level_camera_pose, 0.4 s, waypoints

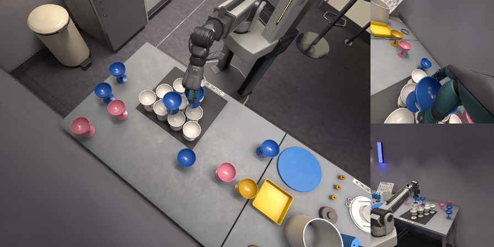R 80 738 419, 3 100 -2, -28 -2 -96, 82, tips 15 -1 122, 24 97 121, 7 96 123, -8 28 65, -17 31 57. Base. Camera 981, 5 94 34, 100 -5 0
R520685355503600498472498404082t500500500i500500500m500500500r500500500l500500500 B500500500

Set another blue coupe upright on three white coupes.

R516687358503600498471499404068t500510500i500497501m500495500r500500498l500500501
